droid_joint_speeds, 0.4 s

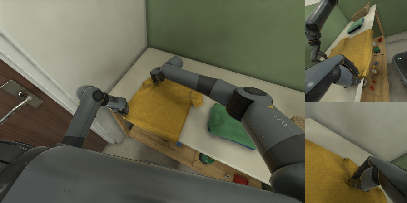R joints 65 18 -76 63 70 -38 1, 646 99 807, 0 0 -100, 54 84 0, 0, tips 16 38 125, 24 51 125, 6 51 126, -13 47 121. L joints -17 21 1 128 53 -88 -52, 384 241 805, 0 0 -100, -43 90 0, 0, tips 17 -43 124, 25 -60 124, 6 -55 127, -13 -51 121. Torso joints 660. Base. Head 11 57. Camera 118 14 1401, 53 11 -84, 20 -98 0

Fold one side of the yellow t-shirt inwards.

[0.06, 0.15, -0.01, 0.20, 0.02, -0.05, 0.09, 1.00, 0.000, 0.000, 0.000, 0.000, 0.000, 0.000, 0.000, 0.000, 0.000, 0.000, 0.000, 0.000, 0.00, 0.00, 0.00, 0.00, 0.00, 0.00, 0.00, 1.00, 0.000, 0.000, 0.000, 0.000, 0.000, 0.000, 0.000, 0.000, 0.000, 0.000, 0.000, 0.000, 0.000, 0.000, 0.000, 0.000, 0.00, 0.00]
